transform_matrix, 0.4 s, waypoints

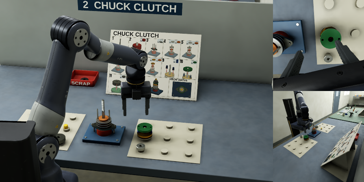R 412 -290 117, 0 0 -100, 15 -99 0, 74. Base. Camera -1091 -385 1012, 88 5 -47, 6 -100 0
matrix: 0.989 0.145 -0.003 0.412 0.145 -0.989 0.003 -0.290 -0.003 -0.004 -1.000 0.117; gripper: 0.074
base: 0.000 0.000 0.000

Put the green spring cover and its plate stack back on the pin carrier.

matrix: 0.994 -0.110 0.000 0.410 -0.110 -0.994 -0.002 -0.325 0.000 0.002 -1.000 0.088
